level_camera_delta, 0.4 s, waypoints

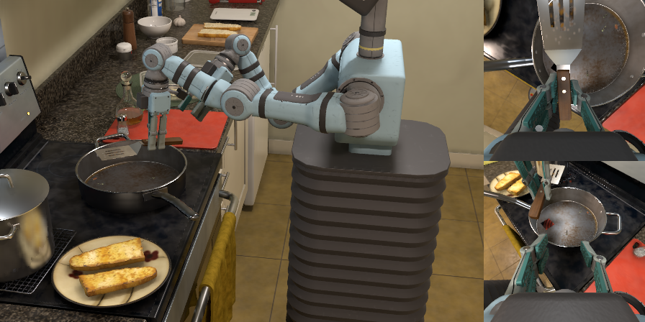R -144 838 1840, -57 65 -50, -67 -2 74, 58. L -233 856 1677, -9 99 -5, -46 0 89, 21. Camera 1025, 0 48 88, 100 0 0

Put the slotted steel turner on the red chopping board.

R500500500500500500500 L518516573510463505485
